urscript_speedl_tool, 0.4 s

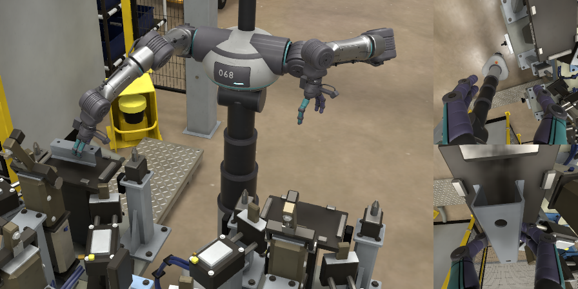R -368 891 1242, -35 93 12, -33 0 -94, 28, tips 0 -22 95, 8 18 96, -8 18 96. L 247 754 1216, 0 100 0, -70 0 -71, 70, tips 0 41 96, 8 -40 97, -8 -40 97. Camera 1931, 0 57 82, 100 -1 0

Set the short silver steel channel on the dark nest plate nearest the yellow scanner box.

speedl(in_tool([0.009, 0.000, 0.022, 0.00, -0.02, 0.00]), a=5) # right
rq_move(213) # right
set_thumb([0.000, 0.000, 0.000]) # right
set_index([0.000, 0.000, 0.000]) # right
set_middle([0.000, 0.000, 0.000]) # right
speedl(in_tool([0.000, 0.000, 0.000, 0.00, 0.00, 0.00]), a=5) # left
rq_move(40) # left
set_thumb([0.000, 0.000, 0.000]) # left
set_index([0.000, 0.000, 0.000]) # left
set_middle([0.000, 0.000, 0.000]) # left
